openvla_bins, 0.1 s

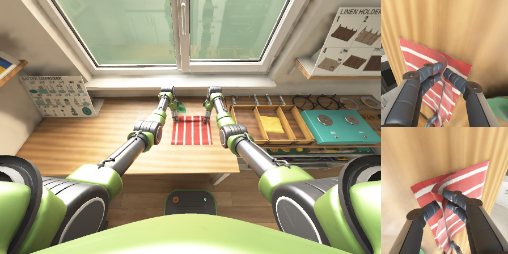R 114 -54 954, -16 87 46, -3 46 -89, 0, tips 0 -3 145, 12 5 146, -12 6 147. L -106 -58 958, 15 87 46, -3 -46 89, 0, tips 0 5 147, 12 -12 148, -12 -10 149. Base. Head 0 58. Camera 1597, 0 -53 -85

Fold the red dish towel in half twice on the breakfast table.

128 127 129 133 129 127 0 128 124 131 128 132 130 128 131 130 128 127 129 135 128 128 0 128 131 129 128 126 128 128 126 129 128 128 128 128 128
